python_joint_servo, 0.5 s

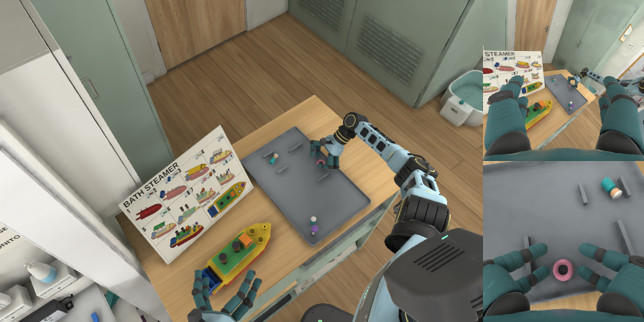R joints -7 52 18 57 93 -79 -7, 387 -542 28, 39 49 -78, 78 -62 0, 38, tips 19 -27 111, 19 27 111, -19 27 111, -19 -27 111. L joints 22 50 -9 131 -73 54 -97, 415 72 423, 25 -95 -18, -87 -30 38, 112, tips 19 66 131, 19 -66 131, -19 -66 131, -19 66 131. Torso joints 781. Base. Camera 254 215 1241, 28 -45 -85, -89 -45 -6
right.servo_j([-0.115, 0.905, 0.309, 1.003, 1.620, -1.374, -0.117])
right.gripper.move(0.038)
right.move_thumb(0.019, -0.027, 0.111)
right.move_index(0.019, 0.027, 0.111)
right.move_middle(-0.019, 0.027, 0.111)
right.move_ring(-0.019, -0.027, 0.111)
left.servo_j([0.378, 0.873, -0.150, 2.289, -1.277, 0.947, -1.695])
left.gripper.move(0.112)
left.move_thumb(0.019, 0.066, 0.131)
left.move_index(0.019, -0.066, 0.131)
left.move_middle(-0.019, -0.066, 0.131)
left.move_ring(-0.019, 0.066, 0.131)
torso.move(0.781)
base.move(0.000, 0.000, 0.000)

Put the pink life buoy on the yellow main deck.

right.servo_j([-0.092, 0.895, 0.290, 0.971, 1.610, -1.366, -0.139])
right.gripper.move(0.037)
right.move_index(0.019, 0.028, 0.111)
